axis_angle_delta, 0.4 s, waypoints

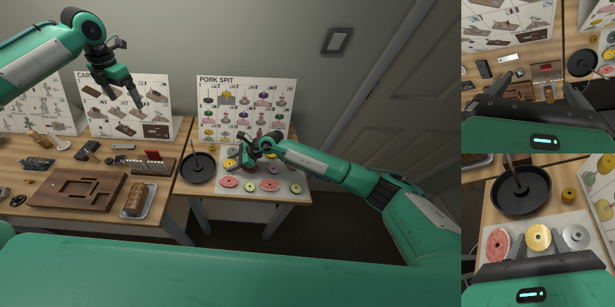R 553 43 16, 0 70 -71, 100 1 0, 55. L 600 403 282, 0 0 -100, -33 -94 0, 110. Base. Head 5 52. Camera 131 7 626, 62 5 -79, 8 -100 0

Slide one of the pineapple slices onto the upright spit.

right position: -0.1 0.0 2.1; rotation: -0.74 0.67 0.09 0.1; gripper: 4.9
left position: 0.0 0.0 0.0
base: 0.0 0.0 0.0
